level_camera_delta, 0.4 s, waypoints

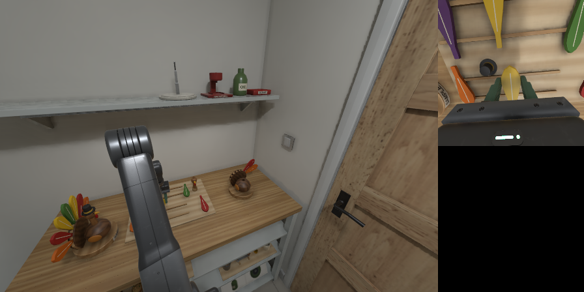R -326 638 618, 0 100 0, 93 0 37, 41. Base. Camera 1569, 0 42 91, 100 0 0

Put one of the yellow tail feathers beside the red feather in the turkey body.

R603430598507513514496 B500500500
